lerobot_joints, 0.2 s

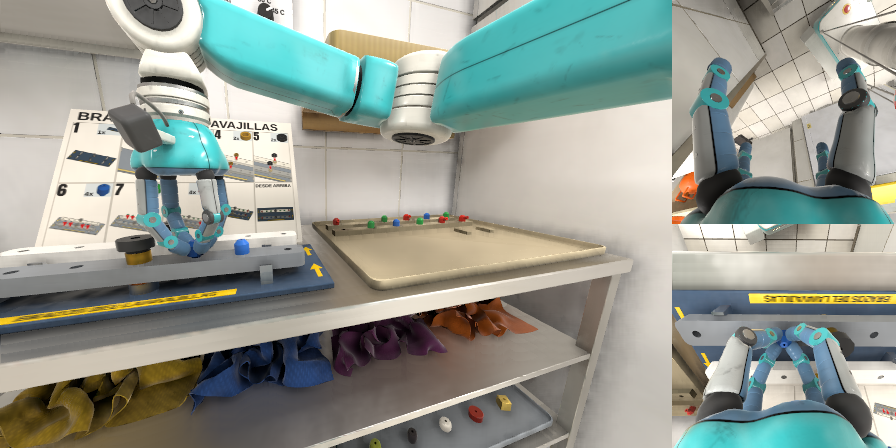R joints 89 33 -63 93 91 -99 50, 452 -58 62, 0 0 -100, 89 46 1, 11, tips 0 -12 122, 12 0 123, 0 12 122, -12 0 123. L joints 81 101 -55 136 -64 92 -33, 295 341 127, -1 0 -100, 0 -100 0, 126, tips 0 73 123, 73 0 123, 0 -73 123, -73 0 123. Torso joints 369. Base. Head -34 12. Camera 155 -52 135, 81 -55 -20, -56 -83 0
{"right_j1.pos": 88.9, "right_j2.pos": 32.7, "right_j3.pos": -63.4, "right_j4.pos": 92.8, "right_j5.pos": 90.7, "right_j6.pos": -98.7, "right_j7.pos": 50.5, "right_grip.pos": 9, "right_thumb_x.pos": 0.0, "right_thumb_y.pos": -11.8, "right_thumb_z.pos": 122.5, "right_index_x.pos": 11.9, "right_index_y.pos": 0.0, "right_index_z.pos": 122.7, "right_middle_x.pos": 0.0, "right_middle_y.pos": 12.5, "right_middle_z.pos": 122.4, "right_ring_x.pos": -12.3, "right_ring_y.pos": 0.0, "right_ring_z.pos": 122.8, "left_j1.pos": 81.5, "left_j2.pos": 100.6, "left_j3.pos": -55.4, "left_j4.pos": 136.3, "left_j5.pos": -64.0, "left_j6.pos": 92.5, "left_j7.pos": -32.5, "left_grip.pos": 100, "left_thumb_x.pos": 0.0, "left_thumb_y.pos": 72.7, "left_thumb_z.pos": 123.1, "left_index_x.pos": 72.8, "left_index_y.pos": 0.0, "left_index_z.pos": 123.1, "left_middle_x.pos": 0.0, "left_middle_y.pos": -72.8, "left_middle_z.pos": 123.1, "left_ring_x.pos": -72.8, "left_ring_y.pos": 0.0, "left_ring_z.pos": 123.1, "t1.pos": 369.4, "forward.pos": 0.0, "left.pos": 0.0, "turn_left.pos": 0.0, "pan.pos": -34.3, "tilt.pos": 11.6}

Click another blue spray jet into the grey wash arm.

{"right_j1.pos": 88.4, "right_j2.pos": 32.5, "right_j3.pos": -63.7, "right_j4.pos": 92.7, "right_j5.pos": 90.1, "right_j6.pos": -98.3, "right_j7.pos": 50.3, "right_grip.pos": 0, "right_thumb_x.pos": 0.0, "right_thumb_y.pos": 0.2, "right_thumb_z.pos": 116.1, "right_index_x.pos": -7.2, "right_index_y.pos": 0.0, "right_index_z.pos": 110.4, "right_middle_x.pos": 0.0, "right_middle_y.pos": -5.8, "right_middle_z.pos": 111.1, "right_ring_x.pos": 6.4, "right_ring_y.pos": 0.0, "right_ring_z.pos": 111.8, "left_j1.pos": 81.4, "left_j2.pos": 100.6, "left_j3.pos": -55.4, "left_j4.pos": 136.3, "left_j5.pos": -64.0, "left_j6.pos": 92.5, "left_j7.pos": -32.5, "left_grip.pos": 100, "left_thumb_x.pos": 0.0, "left_thumb_y.pos": 72.7, "left_thumb_z.pos": 123.1, "left_index_x.pos": 72.8, "left_index_y.pos": 0.0, "left_index_z.pos": 123.1, "left_middle_x.pos": 0.0, "left_middle_y.pos": -72.8, "left_middle_z.pos": 123.1, "left_ring_x.pos": -72.8, "left_ring_y.pos": 0.0, "left_ring_z.pos": 123.1, "t1.pos": 369.4, "forward.pos": 0.0, "left.pos": 0.0, "turn_left.pos": 0.0, "pan.pos": -34.3, "tilt.pos": 11.6}
